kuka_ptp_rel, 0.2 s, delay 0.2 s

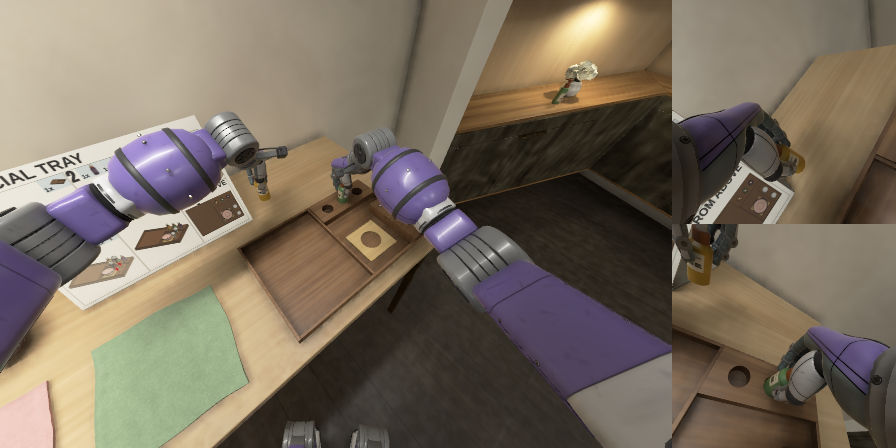R joints 77 5 -42 61 32 -64 4, 658 11 72, 2 -1 -100, 86 50 1, 24, tips 14 26 125, 21 64 125, 4 67 126, -12 61 122. L joints 85 42 -63 91 34 -78 61, 621 227 117, 1 4 -100, -96 -28 -3, 24, tips 15 -27 124, 21 -64 125, 4 -67 126, -12 -60 122. Torso joints 442. Base. Head 3 51. Camera 158 4 520, 63 3 -77, 5 -100 0

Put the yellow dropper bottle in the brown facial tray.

R: PTP_REL {A1 -0.15, A2 -0.17, A3 -0.06, A4 -0.55, A5 -0.09, A6 0.55, A7 -0.15}
R: GRIP(9.2)
L: GRIP(8.9)
